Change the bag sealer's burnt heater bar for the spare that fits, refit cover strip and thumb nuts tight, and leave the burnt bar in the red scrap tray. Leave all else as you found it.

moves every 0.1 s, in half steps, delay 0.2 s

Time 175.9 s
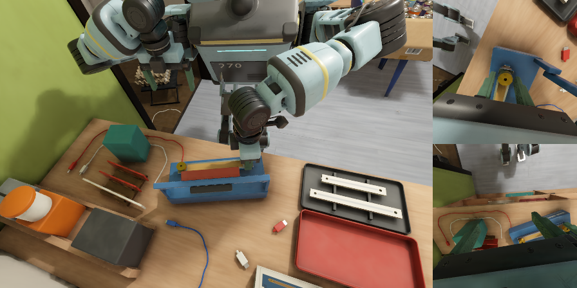C555 R456603371499600500599501485110e392584396 L507636322500600500502500400040e575566357

L501502502500544500500
L501500502500572500500
L500498500500592500500
L500500500500600500500
L499502498500604500500
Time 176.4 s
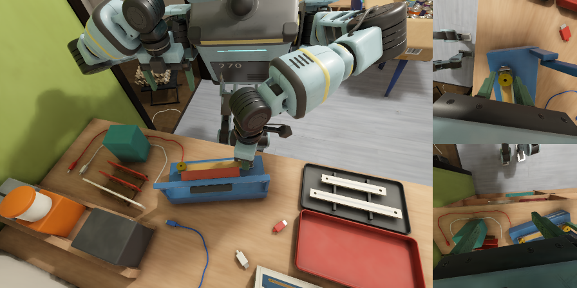C555 R456603371499600500599501485110e392584396 L507636322500600500452500412040e577569355

L500502500500604500500
L500500500500602500500e503514495
L500500500500602500500
L499498498500602500500
L500500500500602500500
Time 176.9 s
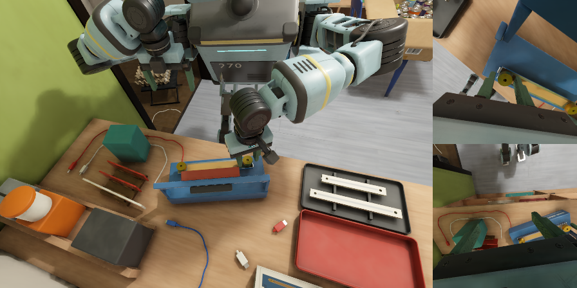C555 R456603371499600500599501485110e392584396 L507636322500600501400500501040e578575353

L500500500500604500500
L501502502500604500500e502512496
L500502500498602501500
L500500500498602501500
L500500500500602500500
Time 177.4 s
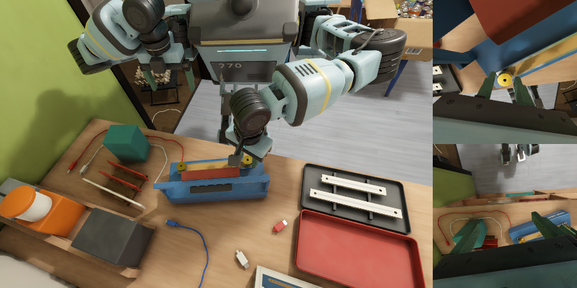C555 R456603371499600500599501485110e392584396 L507636323500600500437500578040e579579352

L500500500500602500500
L500502500500604500500e497508497
L500500500500604500500
L500500500500602500500
L500502500500602500500
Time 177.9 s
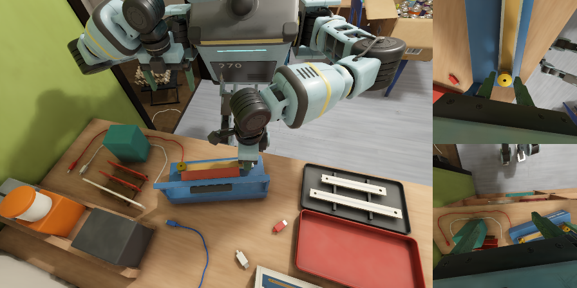C555 R456603371499600500599501485110e392584396 L508636323500600500530500595040e579582351

L500502500500602500500
L500500500500602500500
L501500502500604500500e503502500
L501500502500604500500
L500498500500602500500
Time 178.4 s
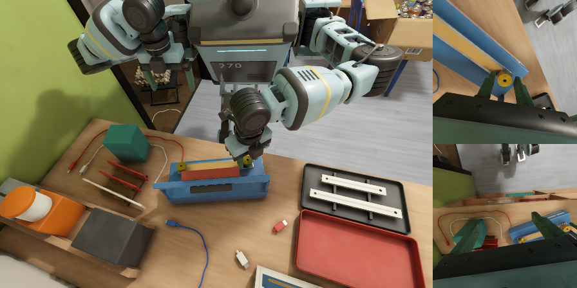C555 R456603371499600500599501485110e392584396 L508637323500600500596501528040e580586350

L499500498500602500500
L499500498500600500500
L500500500500582500500
L500502500500558500500
L500502500500530500500
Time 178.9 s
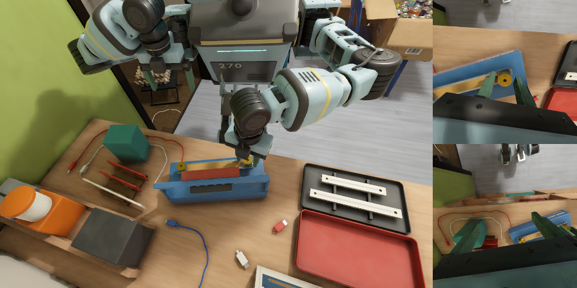C555 R456603371499600500599501485110e392584396 L508636322499600500581501441040e580588350

hold
hold
L500498500500500500480
hold
hold
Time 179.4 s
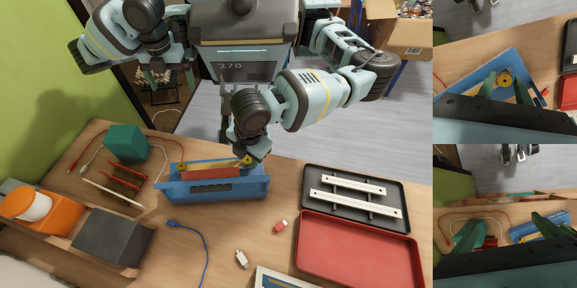C555 R456603371499600500599501485110e392584396 L508637322499600500572501431039e579589349

hold
L500500500500496500500
L500500500500478500500
L500500500500456500490e498490501
L500500500500428500500
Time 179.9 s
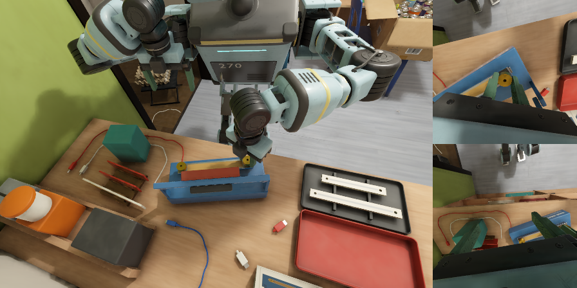C555 R456603371499600500599501485110e392584396 L508637322499600500580501440027e579589349

L500500500500406500500
L500500500500400500500
L500500500500398500500
L500500500500396500500e500486503
L500498500500396500500
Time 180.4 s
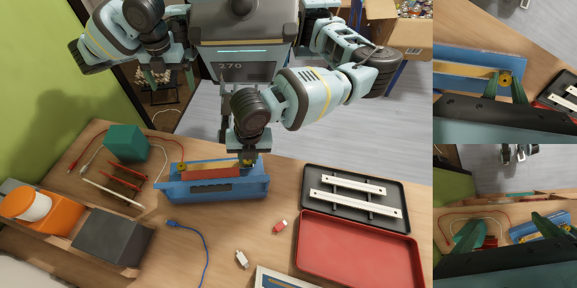C555 R456603371499600500599501485110e392584396 L508636322499600500597501525027e580586350

L500498500500398500500
L500498500500398500500
L500498500500398500500
L500498500500396500500e498482504
L500496500500396500500
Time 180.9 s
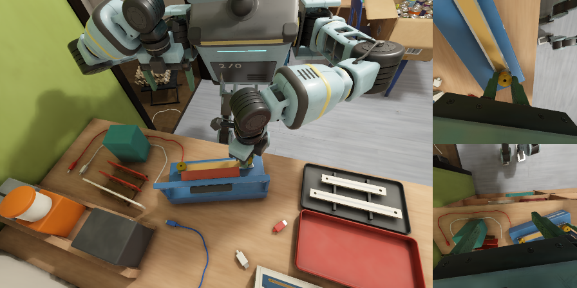C555 R456603371499600500599501485110e392584395 L508636323500600499543501590027e580583351

L500496500500398500500
L500496500500398500500
L498496501500396500500
L498496501500396500500
L498496501500398500500e497482505
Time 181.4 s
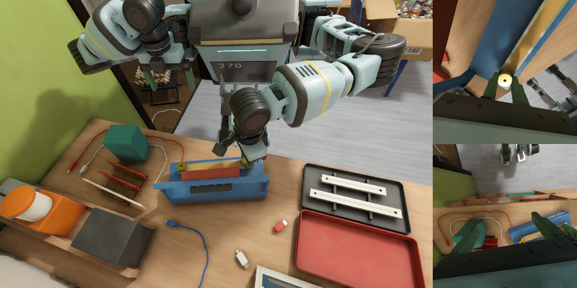C555 R456603371499600500599501485110e392584396 L507636323501600500448501586027e579580351

L500500500500398500500
L501500502500398500500
L500500500500398500500e495480507
L500500500500396500500
L498500501500396500500
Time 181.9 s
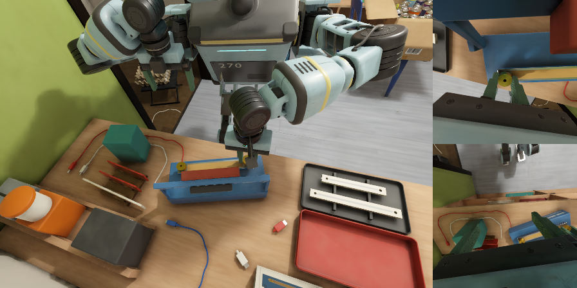C555 R456603371499600500599501485110e392584396 L507636322501600500400501505027e578575353

L500500503500398500500
L498500501500398500500
L498500501501398502500e494480508
L498498501501398502500
L498498501500400500500
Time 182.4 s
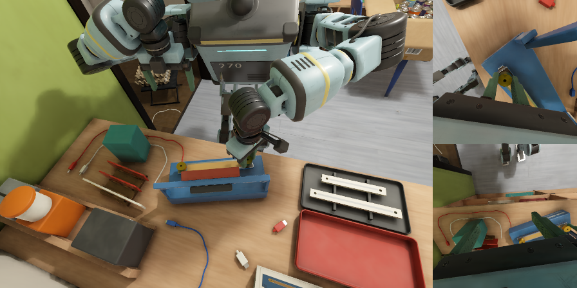C555 R456603371499600500599501485110e392584396 L507636322500600501449500414027e577570355

L498498501500418500500
L498500501500442500500
L498500501500470500500
hold
hold
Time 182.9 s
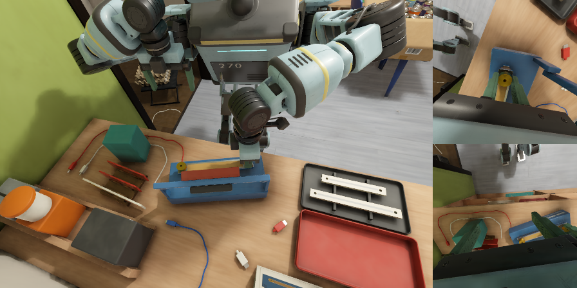C555 R456603371499600500599501485110e392584396 L508636322500600500503500400027e575567356

L500496500
L500494500
L500494500
L500496500
L500496500
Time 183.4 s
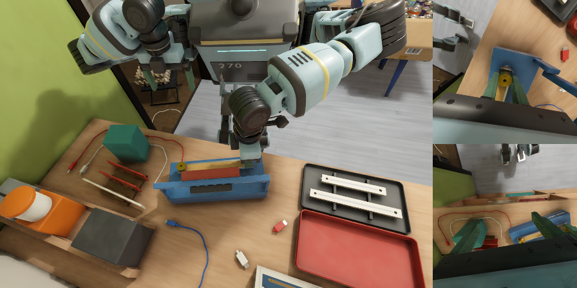C555 R456603371499600500599501485110e392584396 L507635322500600500502500400027e575566356

hold
hold
hold
L500486500
L504474502
L524480500
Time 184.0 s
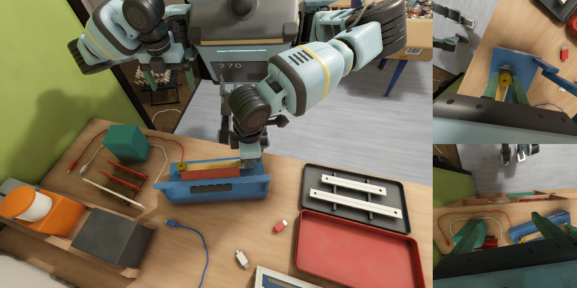C555 R456603371499600500599501485110e392584396 L507634322500600500502500400027e575566357

L547492499
L560498498
L561500500
L559504501
L555510499e546498510
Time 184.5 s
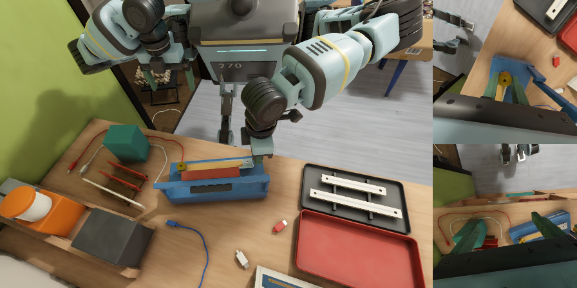C555 R456603371499600500599501485110e392584396 L518631322499600500502500400027e587564358

L550524499e542502508
L545536500
L538546501
L531552502
L517556501
